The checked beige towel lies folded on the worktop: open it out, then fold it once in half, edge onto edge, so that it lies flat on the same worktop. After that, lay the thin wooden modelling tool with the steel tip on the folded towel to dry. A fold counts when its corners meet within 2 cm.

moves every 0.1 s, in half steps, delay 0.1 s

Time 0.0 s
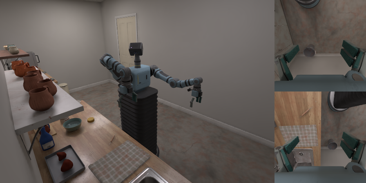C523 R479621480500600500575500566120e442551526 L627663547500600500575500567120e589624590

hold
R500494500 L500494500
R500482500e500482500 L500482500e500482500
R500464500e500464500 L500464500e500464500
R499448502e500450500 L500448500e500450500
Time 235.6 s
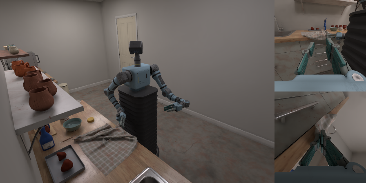C523 R458693519513510401575434503001e420648609 L564673545410500455455500590036e574660613

R497474497508506466500
R495474496506508466500
R492474492504510467500
R492472488502510466500
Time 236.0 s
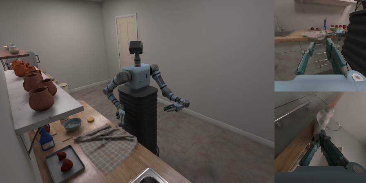C523 R458688518511514402556417495001e417645609 L563673545410500455455500590036e574660613

R491472481502512466500
R489472475502514466500
R485472469501516468500
R482470466500516470500
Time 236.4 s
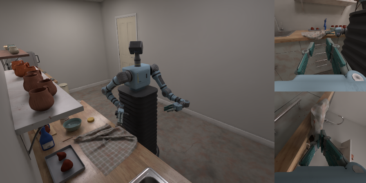C523 R456682514506514401534407489001e414644606 L564673545410500455455500590036e574660613

R481466459499518469500
R482462452498520471500
R482458446496524474500
R484454438493526475500
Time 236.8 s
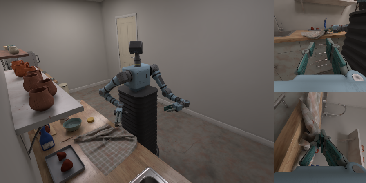C523 R452676506498514401511402486001e409645597 L563673545410500455455500590036e574660613

R487452431492528479500
R488450424492528483500
R489454421494528489500
R490458419496526494500
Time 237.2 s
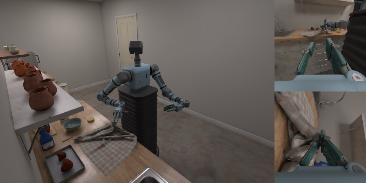C523 R449666492483511402494401490001e407649577 L563673545410500455455500590036e574660613

R492462413500524496500
R493464412504520495500
R495470412508518497500
R496476411508518497500
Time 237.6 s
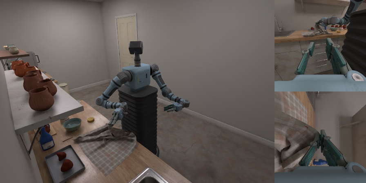C523 R448659475467512406488401491001e412651554 L564673545411500455455500589036e574660613

R499484410509516495500
R499490410511514494500
R498492407514512493500
R497492409514510493500
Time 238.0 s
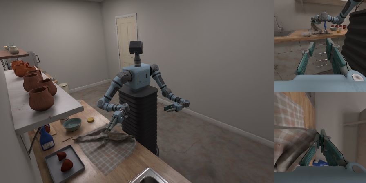C523 R447656456457520412483402486001e420650538 L563673545411500455455500589036e574660613

R499494428512508492500
R500496445510504493500
R501498472
R500498491
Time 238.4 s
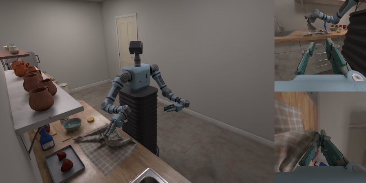C523 R446655440452530417477405479001e430650528 L564673545411500455455500589036e574660613

hold
hold
hold
hold
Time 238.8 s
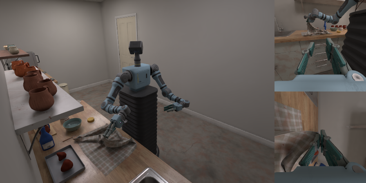C523 R446655439453530417477405478001e430649527 L563673545410500455455500590036e574660613

R501506478505502498500
R500512456511504496500
R502518442514504493500
R502524435515504491500
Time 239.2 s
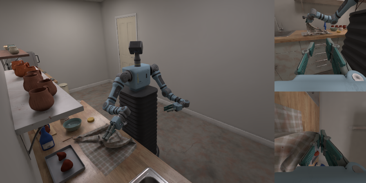C523 R446656434451535420475407474001e434649525 L563673545410500455455500590036e574660613

R504528436517502492500
R504530436517502492500
R505534439517500492500
R507538444517500492500
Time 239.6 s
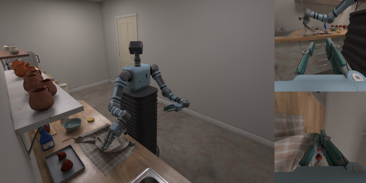C523 R446662420451547426469412465001e447647517 L563673545411500455455500589036e574660613

R508536453514498493500
R509530465511498494500
R507518479508498497500
hold
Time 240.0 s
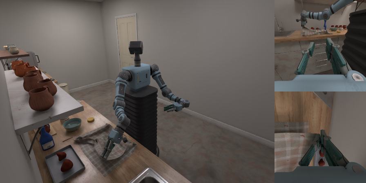C523 R447669411453556432466417456001e459639510 L564673545411500455455500589036e574660613

hold
hold
hold
hold
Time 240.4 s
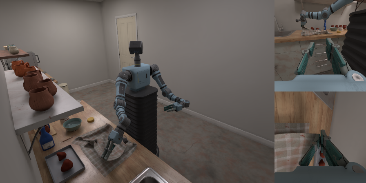C523 R448670411453556432466417455001e460638509 L563673545410500455455500590036e574660613

hold
R500500500
L499502502
R500510500e500510500 L499510502e499512502
R500528500e500526500 L500526500e499528502
R500546500e500544500 L502544501e500544500
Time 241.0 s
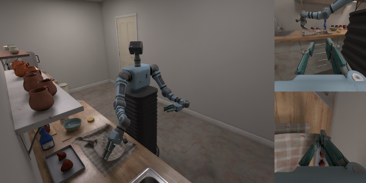C523 R448671411453556432466417455001e460638509 L563674545410500455455500590036e574660613

R500550500e500550500 L503552499e500550500
R500548500e500550500 L501550498e499550502
R500536500e498542499 L500536500e499546502
R500520500e498524499 L499520502e498528504
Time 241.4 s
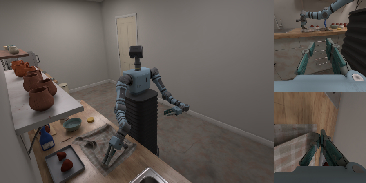C523 R448681411453556432466417455001e460647509 L564685545410500455455500590036e574669613

hold
hold
hold
hold
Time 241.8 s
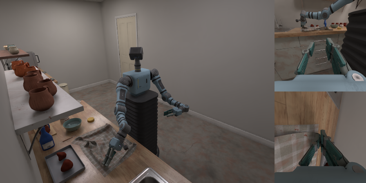C523 R448683411453556431466417456001e460651509 L564686545410500455455500590036e574673613

hold
hold
R501502487494490504500 L500500500
R502502477486482507500
R502504470482478507500
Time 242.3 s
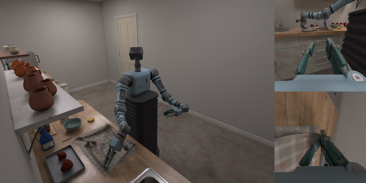C523 R448683409455553428469415456001e460651509 L564686545410500455455500590036e574673613

R503508469481480509500
R502508470481482509500
R502506475483484508525
R500496480489488504500
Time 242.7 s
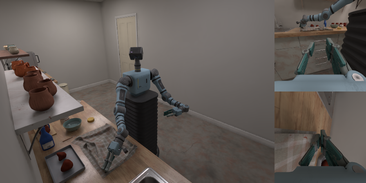C523 R448684403462541417480409465003e459652509 L563686545410500455455500590036e574673613

R499484488
R497484492
R496490494
R493488490
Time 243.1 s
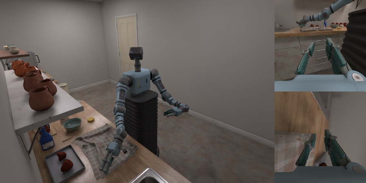C523 R448682400465538414482407467026e459650509 L563686545410500455455500590036e574673613

R492480488
R492470488
R491464490
R493472495
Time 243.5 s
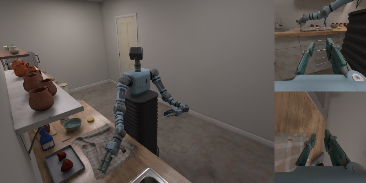C523 R446678398465538414482407467026e460647507 L564686545410500455455500590036e574673613

hold
hold
hold
R502496501 L500496500
R502486501e503484499 L500486500e499488502
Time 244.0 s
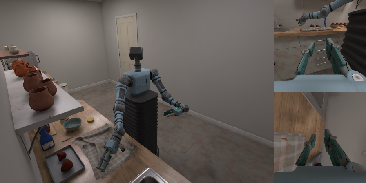C523 R446675397465538414482407467026e459646506 L564686545410500455455500590036e574673613

R500470500e503468499 L500472500e499470502
R499454502e500456500 L499456502e499458502
R499446502e497456501 L499446502e498456504
R499448502e497456501 L499446502e498458504
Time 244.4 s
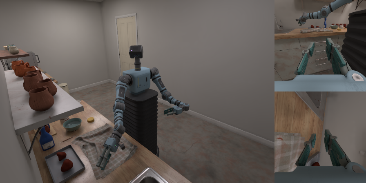C523 R446670397465538414482407467026e459641506 L564681545411500455455500589036e574668613

R499452502e500456500 L500452500e499456502
R499456502e500456500 L500458500e500456500
R500456500e502454501 L500458500e500454500
R500458500e502456501 L500456500e499456502
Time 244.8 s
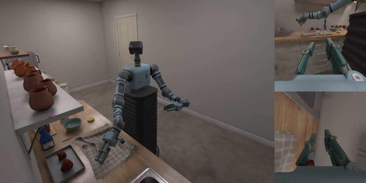C523 R446659397465538414482407467026e458632506 L563670545411500455455500589036e574659613

R502458501e502458501 L500458500e500458500
R501458503e502458501 L499460502e500458500
R499458502e502458501 L501460503e499458502
R500460500e503456499 L502460501e500456500
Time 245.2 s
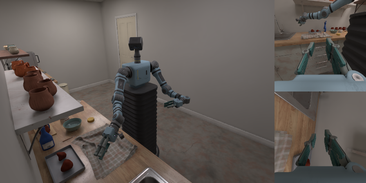C523 R446651397465538414482407467026e458623506 L563662545410500455455500590036e574650613

R500472500e507456499 L500472500e501456498
R502486501e507472499 L500486500e501472498
Re502490501 Le500490500
L500502500
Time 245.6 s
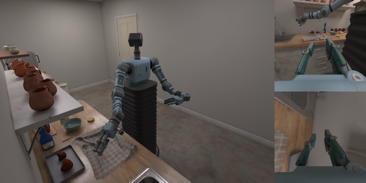C523 R446644397465538414482407467026e459615506 L563655545410500455455500590036e574642613

hold
hold
R489510506497498503500
R478526514492492503500
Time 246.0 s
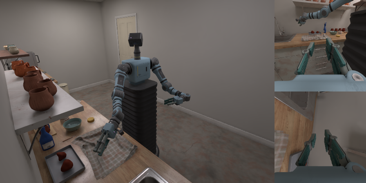C523 R446645397465538414482407467026e459616506 L563656545410500455455500590036e574642613

R467546525488486503500
R456560535488480503500
R446570548489472504500
R439568558492466503500
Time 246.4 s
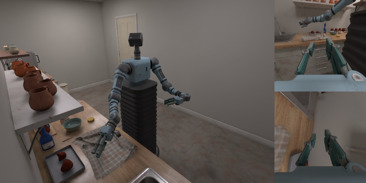C523 R440653402472531409487405472026e449625513 L564656545410500456456500590036e574642613

R434560565501462503500
R431552566510462502500
R436540561519464502500
R443530555525468502500
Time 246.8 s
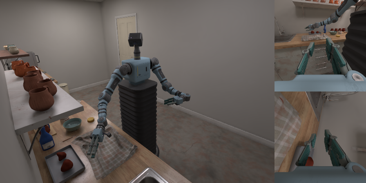C523 R427666414495530405496405470026e426627525 L563656545410500456456500590036e574642613

R448520549530472502500
R454516545533480504500
R455512541538484508500
R457508538537488510495
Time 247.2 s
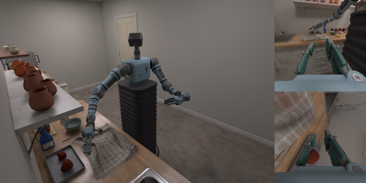C523 R417671425513547413505412453026e414617528 L563656545410500456456500590036e574642613

R460502535537490510500
R463498534537494510493
R463494534538496513500
R465492535536498514495
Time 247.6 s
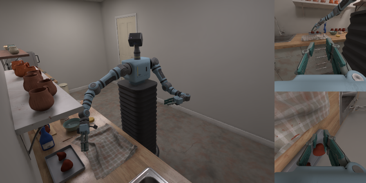C523 R410672432516569429515427433018e410606527 L563656545410500456456500590036e574642613

R464492537537500516500
R461494539536502518497
R457494542535504520500
R455496548535506520500
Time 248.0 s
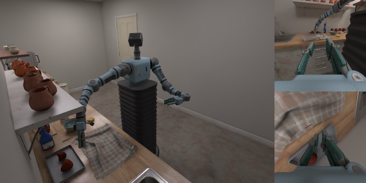C523 R403671439508585448522448417009e410599524 L563656545410500455455500590036e574642613

R453498551533506519500
R449500556532506521491
R447504560531506523500
R443508564531508525500
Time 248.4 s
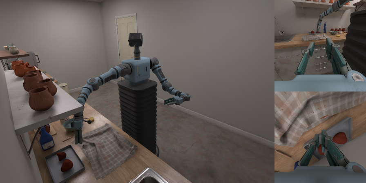C523 R393671450494595469524471407002e410596522 L563656545410500455455500590036e574642613

R442516562525508527500
R438524560521506531500
R439534554514504532500
R446536542507502529500
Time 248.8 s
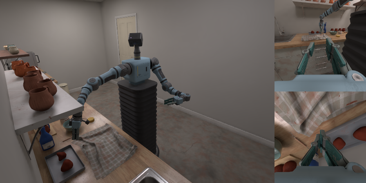C523 R381675462475596487523493403000e409597523 L563656545410500455455500590036e574642613

R458534531503500523500
R471526522500498515500
R484514511499498508500
hold
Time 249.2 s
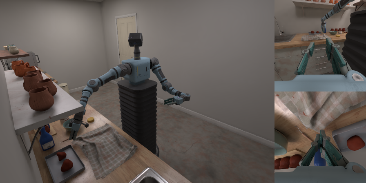C523 R373682469461591490523500403000e408601526 L563656545410500455455500590036e574642613

R502498501499500502500
hold
hold
R501500498
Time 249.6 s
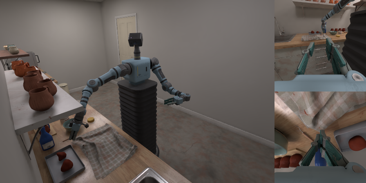C523 R372682470459590490524500403000e407601527 L563656545410500455455500590036e574642613

R502502496
R504506495
R507508494
R508508492
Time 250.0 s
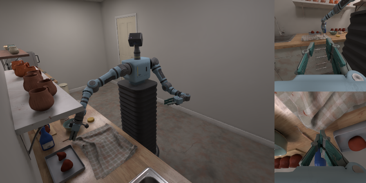C523 R372683469459591490524500403000e408603527 L563656545410500455455500590036e574642613

R508506492
R507506494
R504508495
R503510497
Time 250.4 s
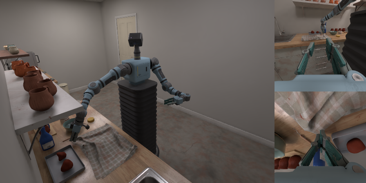C523 R374685468459591490524500403000e410606527 L563656545410500455455500590036e574642613

R503512499
R500512500
R500512500
R500508500
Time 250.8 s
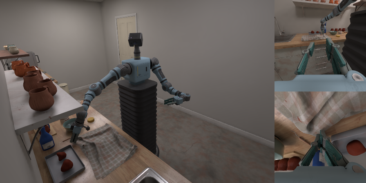C523 R374687467459591490524500403000e412610526 L563656545410500455455500590036e574642613

R500500500
hold
R498500499
hold
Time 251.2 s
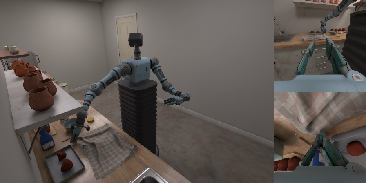C523 R374687467459591490524500403000e412610526 L564656545410500455455500590036e574642613

hold
hold
R500502500
R499504502500502500500
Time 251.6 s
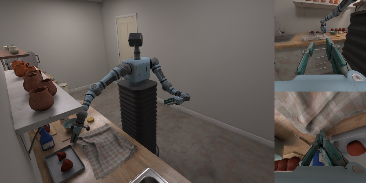C523 R374687467459591490524500403000e412610526 L564656545410500455455500590036e574642613

R495504507502506501500
R490504513502512501500
R484504521500520500500
R479504528500526500500
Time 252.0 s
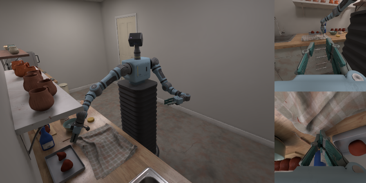C523 R373687468458591492520500402000e413611526 L564656545410500455455500590036e574642613

R477504531500528500500
R479504528500526500500
R485500520
R494492508502508501500
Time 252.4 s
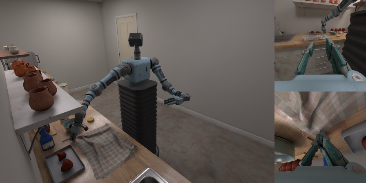C523 R370687474458591499502499400000e412611526 L564656545410500455455500590036e574642613

R502478501501508503500
R512464499500512504500
R529452498502520510500
R544448495501524512500
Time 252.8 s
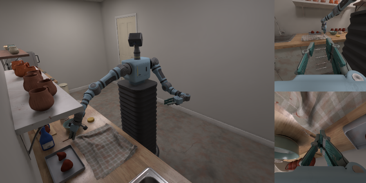C523 R369683474456590502495500400000e410607526 L563656545410500456456500590036e574642613

R533462495501518507500
hold
hold
hold
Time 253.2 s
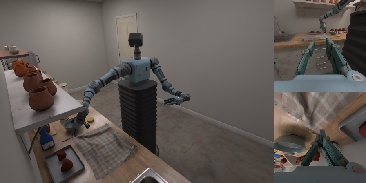C523 R376676473452587508484500401000e411604524 L564656545410500455455500590036e574642613

R499500502
hold
R507496503505494498500
R519496506513480490500
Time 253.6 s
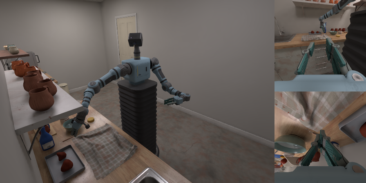C523 R375676474453588508483500401000e411604524 L563655545410500455455500590036e574642613

R531496509521466483500
R540498513528458477500
R544500519531454474500
R547502523533450471500
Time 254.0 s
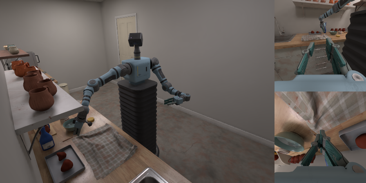C523 R381676475459591511504513401000e410600524 L563656545410500455455500590036e574642613

R548504526533448471510
R547504527531450470508
R545504531529450469512
R546502534530450467500
